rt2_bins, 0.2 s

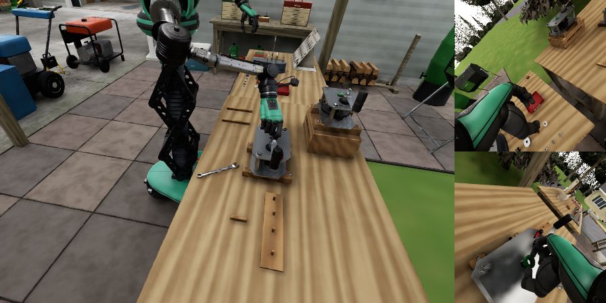R 413 -541 975, 0 0 -100, 14 -99 0, 12, tips 17 28 107, 18 64 108, 7 45 62, -10 43 56, -22 42 51. L 381 252 1173, 0 0 -100, -91 42 0, 36, tips 15 -22 124, 24 -72 125, 7 -73 125, -10 -40 66, -21 -39 60. Base. Camera 206 -1237 1447, 5 78 -62, 100 -2 5

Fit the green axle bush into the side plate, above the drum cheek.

0 128 129 126 128 128 128 255 128 128 128 128 128 128 128 128 128 128 128 128 128 128 128 128 128 128 128 128 128 161 128 128 128 128 128 128 128 128 128 128 128 128 128 128 128 128 128 128
